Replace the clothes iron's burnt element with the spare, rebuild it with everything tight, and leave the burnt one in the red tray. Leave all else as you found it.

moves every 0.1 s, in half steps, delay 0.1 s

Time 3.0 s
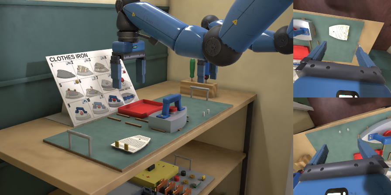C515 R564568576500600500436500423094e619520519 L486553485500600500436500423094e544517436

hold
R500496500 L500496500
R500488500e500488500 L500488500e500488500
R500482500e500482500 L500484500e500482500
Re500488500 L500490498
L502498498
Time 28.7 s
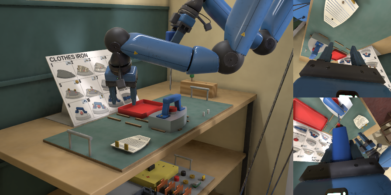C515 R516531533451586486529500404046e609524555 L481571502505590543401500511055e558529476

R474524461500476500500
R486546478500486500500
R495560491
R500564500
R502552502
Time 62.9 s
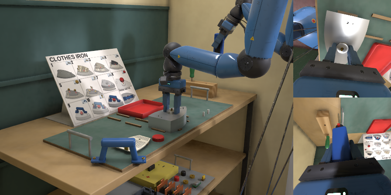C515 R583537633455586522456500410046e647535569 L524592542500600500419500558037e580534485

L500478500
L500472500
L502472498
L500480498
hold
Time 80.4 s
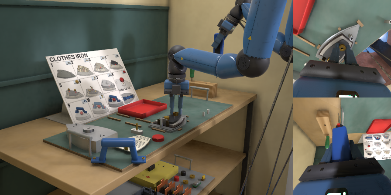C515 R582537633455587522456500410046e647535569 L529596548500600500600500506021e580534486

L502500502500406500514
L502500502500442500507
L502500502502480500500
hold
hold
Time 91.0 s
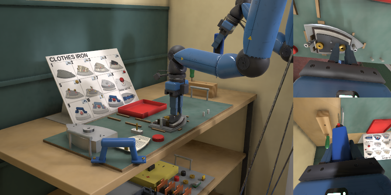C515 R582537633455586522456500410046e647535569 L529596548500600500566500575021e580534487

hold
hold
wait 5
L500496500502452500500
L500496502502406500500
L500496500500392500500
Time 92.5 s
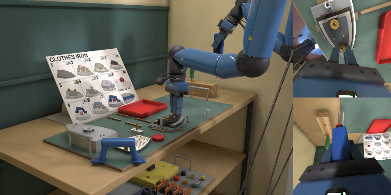C515 R582537633455587522456500410046e647535569 L529596548500600500436500577021e580534486

L500496500500390500500
L500496500500388500500
L500496500500388500500
L500496500500390500500
L500498500500390500500
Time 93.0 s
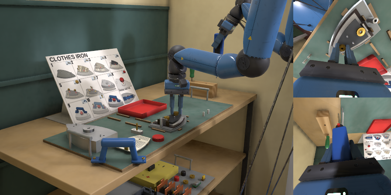C515 R582537633455587522456500410046e647535569 L529596548500600500402500482021e580534486

L500498500500388500500
L502498498500388500500
L502496498500390500500
L502496498500390500500
L502496498500388500500
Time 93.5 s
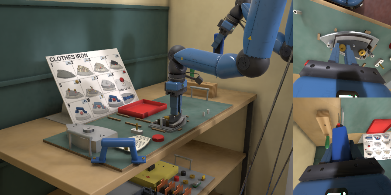C515 R582537633455587522456500410046e647535569 L529596548500600500468500405021e580534486

L502496500500388500500
L502496500500390500500
L502496500500390500500
L502496500500388500500
L502496500500388500500
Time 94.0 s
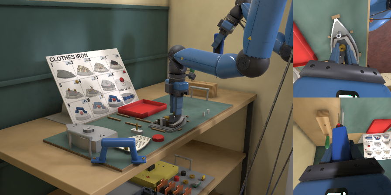C515 R582537633455587522456500410046e647535569 L529596548500600500567500426021e580534486

L502496502500390500500
L502496502500390500500
L502496502500388500500
L502496502502388500500
L502496502502398500515
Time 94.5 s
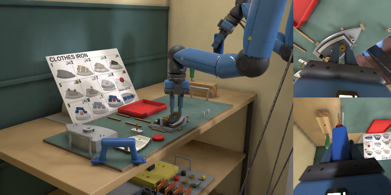C515 R582537633455587522456500410046e647535569 L529596548500600499599500513021e580534487

L502496502500436500507
hold
L502496502502498500500
hold
L500500498500500500500
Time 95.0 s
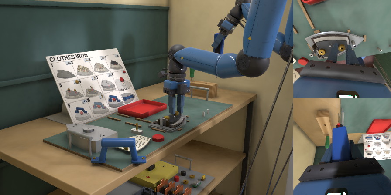C515 R583537633455586522456500410046e647535569 L529595549500600500587500549028e580534487

L500500498500508500500
L500500498500548500500
L500500500500590500500
L500500500500608500500
L500498500500610500500
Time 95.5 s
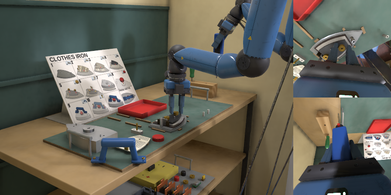C515 R582537633455587522456500410046e647535569 L529595548500600500600500495028e580534487

L500500498500610500500
L500500500500610500500
L500500500500610500500
L500498500500610500500
L500498498500612500500
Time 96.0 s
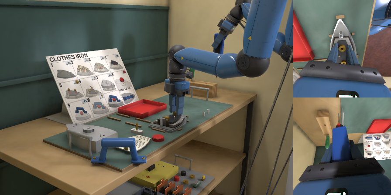C515 R582537633455587522456500410046e647535569 L529595548500600500545500411028e580534487

L500500498500612500500
L500500500500610500500
L500500500500610500500
L500498500500612500500
L500498500500612500500
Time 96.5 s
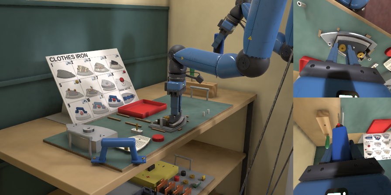C515 R582537633455586522456500410046e647535569 L529595548500600500443500418028e580534486

L500498500500610500500
L500500498500610500500
L500500498500610500500
L502498500500610500500
L502498500500612500500
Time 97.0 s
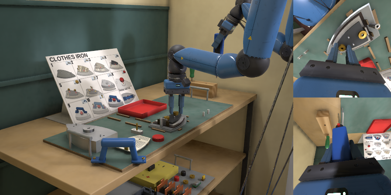C515 R582537633455586522456500410046e647535569 L529595548500600500400500509028e580534487

L500500500500612502500
L500500498500610502500
L500500498500610500500
L500500500500610500500
L500500500500610500500
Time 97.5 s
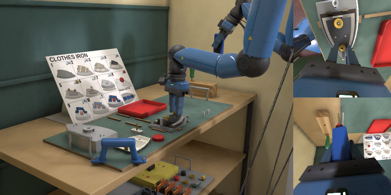C515 R582537633455586522456500410046e647535569 L529595548500600500459500591028e580534486

L500498500500612500500
L500498500500612500472
L500498500500610500500
L502500500500602500500
L500500498500564500500
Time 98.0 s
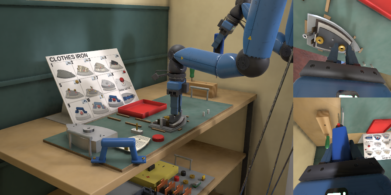C515 R582537633455586522456500410046e647535569 L529595548500600500558500582021e580534487

hold
L502500500502504500500
hold
hold
hold
L502500500500452498500
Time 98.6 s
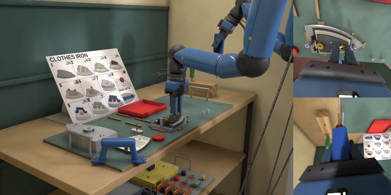C515 R582537633455587522456500410046e647535569 L529595548499600500566500575020e580534486

L502498500500404498500
L502498500500390500500
L502498500500388500500
L502498500502388500500
L502498500502388500500
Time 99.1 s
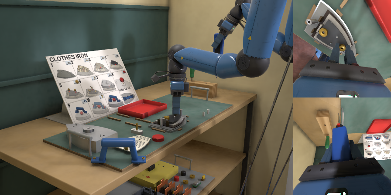C515 R582537633455587522456500410046e647535569 L529595548500600500483500599020e580534486

L502498500500390500500
L502498500500390500500
L502498500500388500500
L500498500500388500500
L502498500502390500500
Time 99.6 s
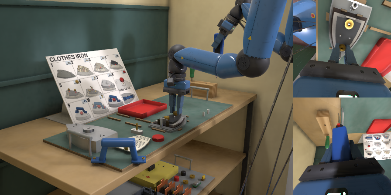C515 R582537633455587522456500410046e647535569 L529595548500600500406500534020e580534487

L502498500502390500500
L502498500500388500500
L502500500500388500500
L502500502500390500500
L502500502500390500500
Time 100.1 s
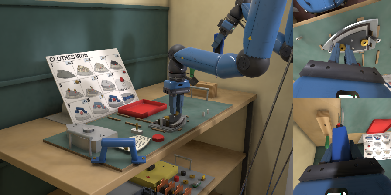C515 R582537633455587522456500410046e647535569 L529595548500600500425500434020e580534486

L502500502500388500500
L500498500500388500500
L502500500500390500500
L502500500500390500500
L502500502502388500500
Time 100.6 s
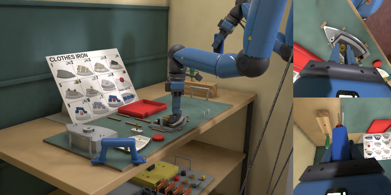C515 R582537633455587522456500410046e647535569 L529595548500600499520500402020e580534487

L500500502502388500500
L500498502500390500500
L500498502500390500500
L500498500502388500500
L500498500502388500500
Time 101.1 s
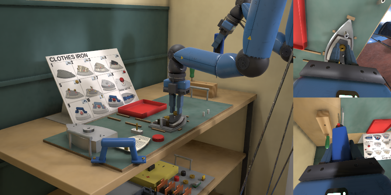C515 R582537633455586522456500410046e647535569 L529595548500600499595500470020e580534487

L502498500500388500500
L502498502500396500515
L502498502500436500507
hold
hold
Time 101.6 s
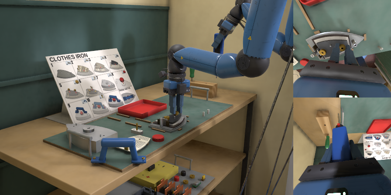C515 R582537633455587522456500410046e647535569 L529595548500600500587500548023e580534487

hold
hold
L498500498500508500500
L498500498500546500500
L500500498500588500500
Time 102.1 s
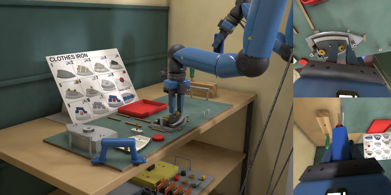C515 R582537633455586522456500410046e647535569 L529595548500600500590500543027e580534487

L502500498500608500500
L502500500500610500500
L500500500500612500500
L500500500500612500500
L500498500500610500500
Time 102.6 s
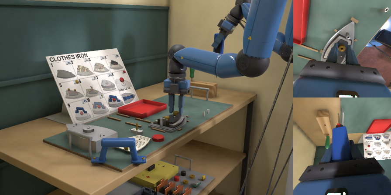C515 R583537633455586522456500410046e647535569 L529595548500600500584500445027e580534487

L500498498500610500500
L500500498500610500500
L500500500500612500500
L500500500500612500500
L500500500500610500500
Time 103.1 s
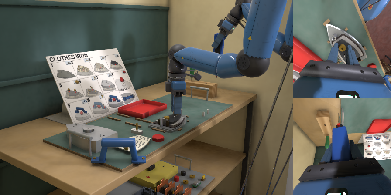C515 R582537633455586522456500410046e647535569 L529595548500600500493500400027e580534487

L500498498500610500500
L500498498500612500500
L500500500500612500500
L502500500498610500500
L502500500498610500500
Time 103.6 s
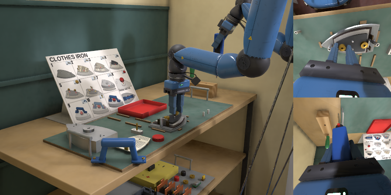C515 R582537633455586522456500410046e647535569 L529595548500600500409500458027e580534486

L500500500500610500500
L500498500500610500500
L500498498500610500500
L500500498500612500500
L500500498500612500500
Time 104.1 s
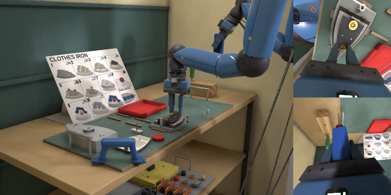C515 R582537633455586522456500410046e647535569 L529595548500600500419500558027e580534486

L500500500500612500500
L500498500500610500500
L500498500500610500500
L500498500500610500473
L500500500500612500500
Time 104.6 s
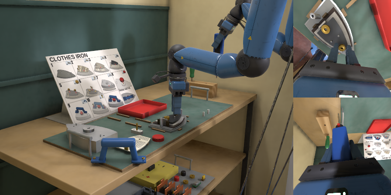C515 R582537633455586522456500410046e647535569 L529595548500600500511500599027e580534487

L500500500500604500500
L500498500500564500500
hold
hold
hold
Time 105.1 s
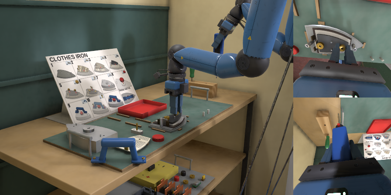C515 R582537633455587522456500410046e647535569 L529595548500600500566500576019e580534487

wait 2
L500498500502454500500
L500498500502406500500
L500498500500390500500
L500498500500390500500
L502498500500390500500
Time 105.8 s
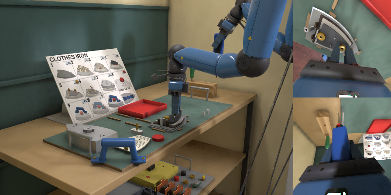C515 R582537633455586522456500410046e647535569 L529595548500600500505500600019e580534487

L502498500500388500500
L502498500502388500500
L502498500500390500500
L500498500500390500500
L500498502500388500500
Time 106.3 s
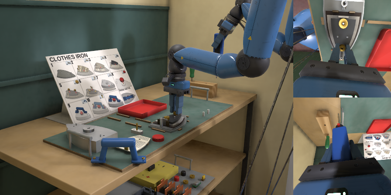C515 R582537633455587522456500410046e647535569 L529595548500600500415500553019e580534486

L500498502500388500500
L500498500502390500500
L500498500500390500500
L500498500500388500500
L500500502500388502500
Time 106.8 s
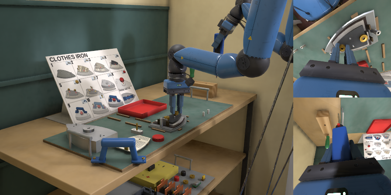C515 R582537633455587522456500410046e647535569 L529595548500600500412500452019e580534487

L500500502500388500500
L500500502500390500500
L500500500500390502500
L500498500500388502500
L500498500500388500500
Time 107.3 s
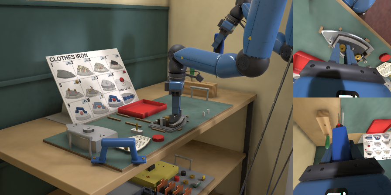C515 R582537633455586522456500410046e647535569 L529595548500600500500500400019e580534487

L500498500502390500500
L500498500502390500500
L500498500500388500500
L500500500500388500500
L500502500500390500500
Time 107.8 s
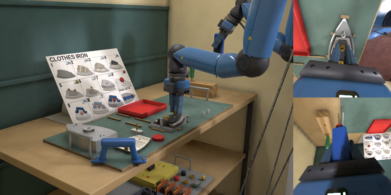C515 R583537633455586522456500410046e647535569 L529595548500600500587500451019e580534487

L500500498500390500500
L502500498500388500500
L502500498500396500500
L500498498500436500500
hold
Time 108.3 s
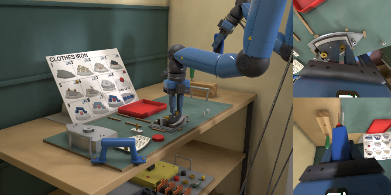C515 R582537633455586522456500410046e647535569 L529595548500600500589500546019e580534486

hold
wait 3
L502502498
hold
hold
L502492498
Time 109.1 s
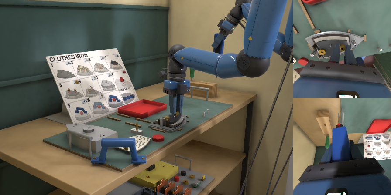C515 R582537633455586522456500410046e647535569 L529595548500600500587500549019e580534486

L502486498
L500488498
hold
L500498500
hold
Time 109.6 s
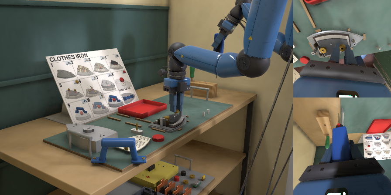C515 R582537633455586522456500410046e647535569 L529593548500600500587500549019e580534486

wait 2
L498486496
L499476492500504500500
L497478488500532500500
L496486481500562500500
L494494477500584500500
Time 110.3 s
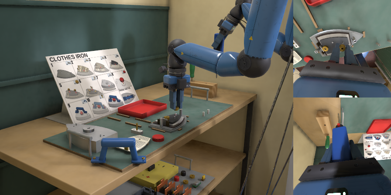C515 R582537633455586522456500410046e647535569 L529589546500600500594500533019e581534485

L493498473500596500500
L491498469500600500500
L491500469500600500500
L493500469500602502500
L494500467500602502500
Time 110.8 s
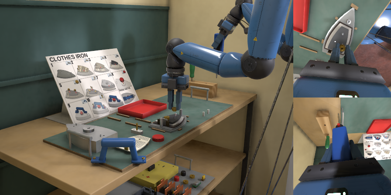C515 R582537633455586522456500410046e647535569 L526589538500600500584500445019e583535481

L491500469498600500500
L491500469498600500500
L491500469500602500500
L489500469500602500500
L491498469500602500500
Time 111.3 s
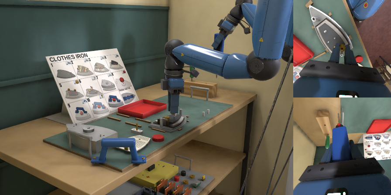C515 R582537633455586522456500410046e647535569 L524589529500600500502500400019e586535478

L494498467500602500500
L492500467500600500500
L492500467500600502500
L492500467498602502500
L491500469498602500500
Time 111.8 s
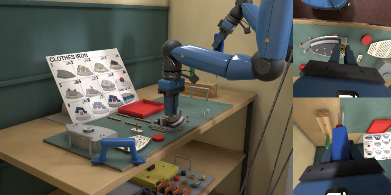C515 R582537633455586522456500410046e647535569 L521589521500600500419500441019e588535476

L489500469500602500500
L490500467500602500500
L493504471500602500500
L495510475500596500500
L494522481500572502500
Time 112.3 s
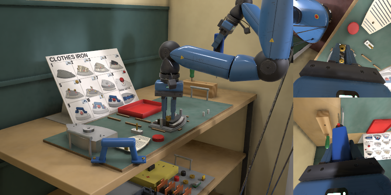C515 R582537633455586522456500410046e647535569 L519590513500600500406500534019e590535475

L494534485500544502500
L497544492500520500500
L498548496
L500540498
L500526498
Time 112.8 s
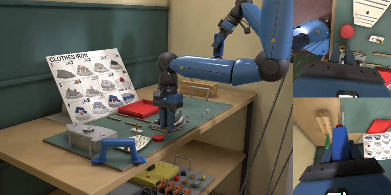C515 R582537633455587522456500410046e647535569 L518601510500600500419500559019e590535476

hold
hold
hold
L500502498500500500515
L500502498500500500510
hold
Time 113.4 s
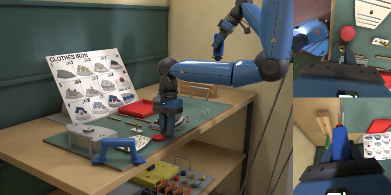C515 R583537633455586522456500410046e647535569 L518603510500600500419500559019e590535476

hold
L500500500
hold
L500496500
L502484500
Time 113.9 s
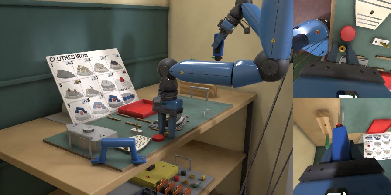C515 R582537633455587522456500410046e647535569 L518603510500600500419500559029e590535475

L502470500
L500456502
L498448504500500500503
L500458518
L504474537
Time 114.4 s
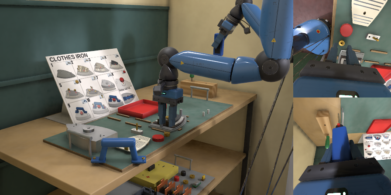C515 R582537633455586522456500410046e647535569 L518592512500600500419500559032e590535476

L503488561500500500495
L501498579
L503504579
L502504569500500500505
L502504551
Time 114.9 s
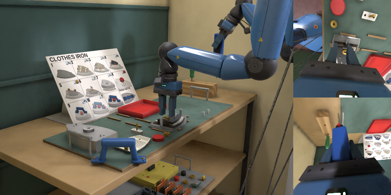C515 R582537633455587522456500410046e647535569 L519591531499600499419500559027e582534481

L503504530
L503502512
hold
L500498500
hold
hold
